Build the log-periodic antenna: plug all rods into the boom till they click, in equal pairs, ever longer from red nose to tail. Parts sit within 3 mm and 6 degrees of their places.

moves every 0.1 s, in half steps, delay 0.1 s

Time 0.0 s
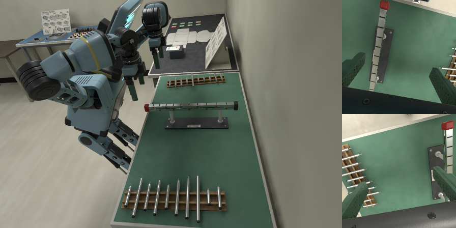C538 R455617444501600500512500599110e391572402 L473618506499600500512500599110e476583581

hold
R498494501 L498494501e507506496
R497478499e492476506 L498478501e515512490
R497460499501500497500e488458508 L497460499499500498500e515506483
R497448502e487448509 L497448499e508492483
R497446502499500498500e488444511 L497446499501500497500e500482483
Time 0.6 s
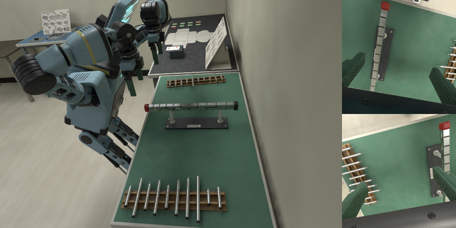C538 R455611444502600500512500599110e389568403 L473611506500600500512500599110e478584579

R498452501e492446510 L498452501e497478488
R502460499e493448507 L500460500e493476493
R503466498e496448508 L502468499e493480493
R504478499501500502500e500450507 L504478499499500503500e493486497
R506496501501500504500e507468503 L507496500501500504500e499502498
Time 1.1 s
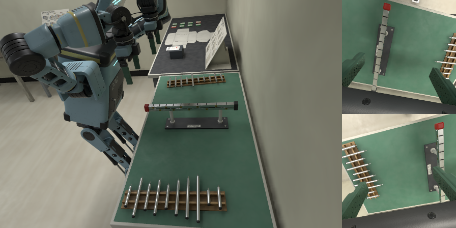C538 R455598444502600500512500599110e387552405 L473599506501600500512500599110e477578575

R504506499 L507508500e503512498
R503504498
hold
hold
hold
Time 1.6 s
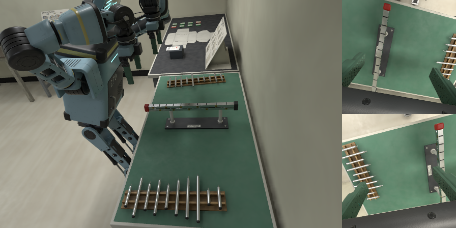C538 R456599444500600500512500599110e388549406 L474600506499600500512500599110e477579575

B501496500
B504488500
B506480500
B508474500
B509472500
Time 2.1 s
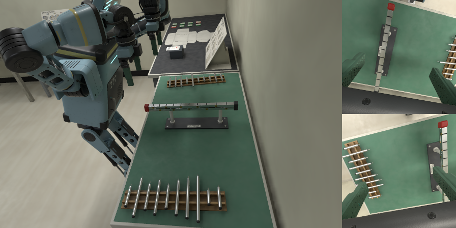C538 R457599438500600499512501599110e389548401 L475600500499600500512500599110e478579570

B509473500
B507476500
B505483500
B503491500
hold
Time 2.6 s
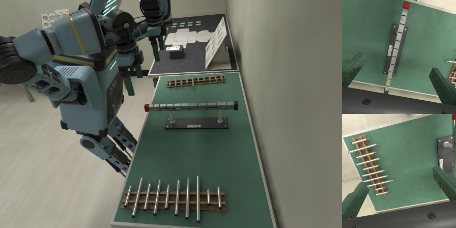C538 R459599423500600500512500599110e391549387 L477600486499600500512500599110e480579556

hold
hold
hold
hold
hold
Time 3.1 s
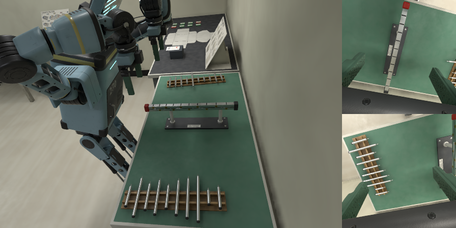C538 R459599424500600500512500599110e391548386 L477600487499600500512500599110e480579556

hold
hold
R501500497
R502500489
R503498476502500496500
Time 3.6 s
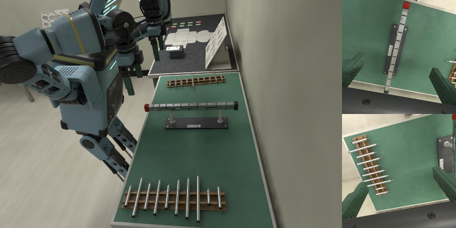C538 R459599424500600500512500599110e391549386 L477600487499600500512500599110e480579555

R505498461503498493500e478518481
R503500445502498492500e473524477
R503504430502498489500e470534470
R503508418502496489500e467544462
R502516410503494491500e468552459
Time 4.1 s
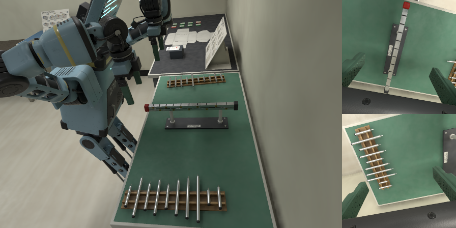C538 R460599409508600502510497599110e386555380 L477600487499600500512500599110e480579555

R500528403503492491500e468562459
R499540402503490491500e471574457
R497554403502488492500e476582458
R502568410501484494500e486588461
R505582419502480496500e497594463
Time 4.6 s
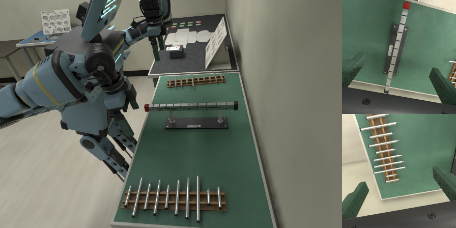C538 R460610382516598507500493600110e377574368 L477600487499600500512500599110e480579555

R511592434502476499500e508598468
R520596450500472500500e519594475
R525604466498468501500e533594480
R532600483497464502500e540588485
R539598497495460503500e550584492
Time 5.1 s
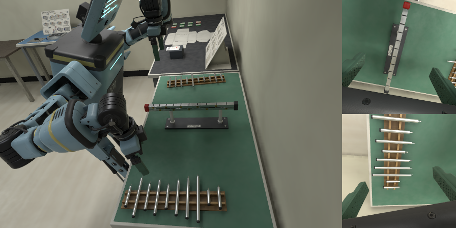C538 R464637368514598512473492596110e381600360 L477599487499600500512500599110e480579555

R544594511493460504500e557576498 Le500502500
R549576522491460501500e561562505
R548570528492460503500e559556508
R546556529492462503500e558540511
R543548531489464502500e557530512
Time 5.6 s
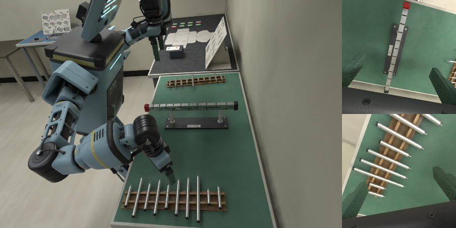C538 R477660373505599510439495579110e397620361 L477600487499600500512500599110e480578555

R539534529489470502500e547522512
R531528525491474501500
R523518520493480500500
R515512514496486501500
R509506506
